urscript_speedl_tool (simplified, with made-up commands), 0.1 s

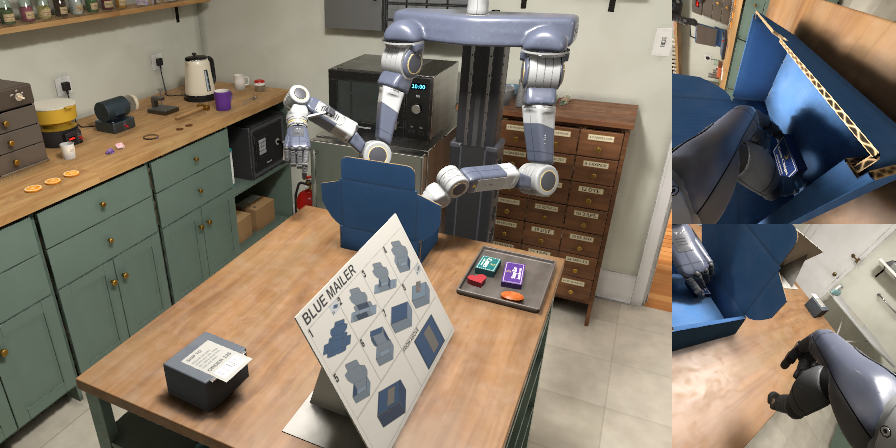R -106 636 1615, 1 99 -17, 6 -17 -98, 22, tips 15 21 125, 15 73 125, 6 43 74, -10 40 66, -21 39 60. L 162 788 1414, -21 88 -42, 89 0 -45, 34, tips 14 -12 124, 15 -76 125, 6 -46 63, -10 -42 56, -22 -42 51. Base. Camera 1685, -1 45 89, 100 2 0

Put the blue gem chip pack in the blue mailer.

right: speedl(in_tool([0.000, 0.000, 0.000, 0.00, 0.00, 0.00]), a=5)
right: rq_move(197)
right: set_thumb([0.000, 0.000, 0.000])
right: set_index([0.000, 0.000, 0.000])
right: set_middle([0.000, 0.000, 0.000])
right: set_ring([0.000, 0.000, 0.000])
right: set_little([0.000, 0.000, 0.000])
left: speedl(in_tool([0.003, -0.003, 0.003, 0.00, 0.00, 0.00]), a=5)
left: rq_move(205)
left: set_thumb([0.000, 0.021, 0.005])
left: set_index([-0.005, -0.030, 0.009])
left: set_middle([0.000, 0.000, 0.000])
left: set_ring([0.000, 0.000, 0.000])
left: set_little([0.000, 0.000, 0.000])
set_base([0.000, 0.000, 0.00])
